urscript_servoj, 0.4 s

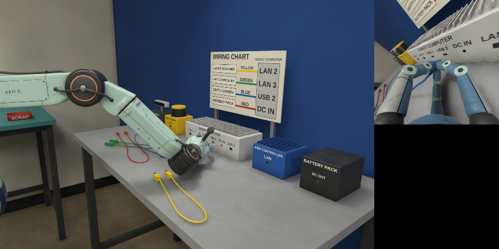R joints 28 73 57 -73 -72 -162, 734 -164 51, 79 60 -9, 19 -39 -90, 6, tips 0 -11 147, 7 4 146, -12 8 147. Torso joints 280. Base. Camera 87 -973 381, 56 80 -24, 82 -57 0
servoj([0.4973, 1.2709, 0.9910, -1.2743, -1.2558, -2.8358])
rq_move(244)
set_thumb([0.000, -0.011, 0.147])
set_index([0.007, 0.004, 0.146])
set_middle([-0.012, 0.008, 0.147])
set_torso([0.280])
set_base([0.000, 0.000, 0.0000])

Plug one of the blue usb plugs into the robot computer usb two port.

servoj([0.4912, 1.3131, 0.8996, -1.2859, -1.2368, -2.7874])
rq_move(255)
set_thumb([-0.001, -0.004, 0.144])
set_index([0.006, 0.004, 0.146])
set_middle([-0.005, -0.001, 0.143])
